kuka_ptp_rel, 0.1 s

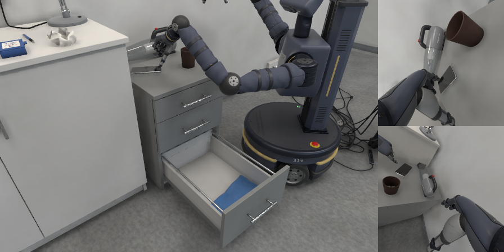R joints 141 43 -87 86 -81 104 -136, 470 -230 873, 0 0 -100, 100 0 0, 96, tips 15 -12 123, 21 106 124, 4 106 125, -13 107 122, -28 104 102. L joints 86 23 -38 67 65 -86 -48, 705 169 690, 48 16 -86, -34 94 -1, 68, tips 15 10 123, 15 -103 125, 6 -43 74, -10 -41 66, -21 -39 59. Torso joints 168. Camera 415 1347 1140, 11 -82 -57, -99 -12 -2

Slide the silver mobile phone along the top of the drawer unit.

L: PTP_REL {A1 0.91, A2 -2.63, A3 -0.70, A4 -4.53, A5 -0.90, A6 1.97, A7 -1.49}
